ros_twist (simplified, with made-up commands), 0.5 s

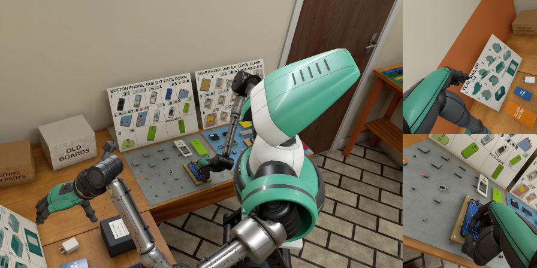R 209 -331 847, 9 3 -100, 47 -88 2, 3, tips 18 34 106, 18 60 108, 7 43 74, -10 40 65, -22 40 58. L 530 277 1293, 0 0 -100, -100 0 0, 96, tips 15 12 123, 21 -106 124, 4 -106 125, -13 -107 122, -28 -104 102. Base. Camera 237 854 2098, 0 -76 -64, -99 -9 11

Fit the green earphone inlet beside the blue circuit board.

right_twist: {linear: {x: 0.000, y: 0.000, z: 0.007}, angular: {x: 0.03, y: -0.07, z: 0.07}}
right_gripper: {position: 0.000}
right_thumb: {thumb_x: 0.000, thumb_y: 0.008, thumb_z: 0.000}
right_index: {index_x: 0.002, index_y: -0.012, index_z: 0.000}
right_middle: {middle_x: 0.000, middle_y: 0.000, middle_z: 0.000}
right_ring: {ring_x: 0.000, ring_y: 0.000, ring_z: 0.000}
right_little: {little_x: 0.002, little_y: -0.002, little_z: 0.004}
left_twist: {linear: {x: 0.000, y: 0.000, z: 0.000}, angular: {x: 0.00, y: 0.00, z: 0.00}}
left_gripper: {position: 0.096}
left_thumb: {thumb_x: 0.000, thumb_y: 0.000, thumb_z: 0.000}
left_index: {index_x: 0.000, index_y: 0.000, index_z: 0.000}
left_middle: {middle_x: 0.000, middle_y: 0.000, middle_z: 0.000}
left_ring: {ring_x: 0.000, ring_y: 0.000, ring_z: 0.000}
left_little: {little_x: 0.000, little_y: 0.000, little_z: 0.000}
cmd_vel: {linear: {x: 0.000, y: 0.000}, angular: {z: 0.000}}
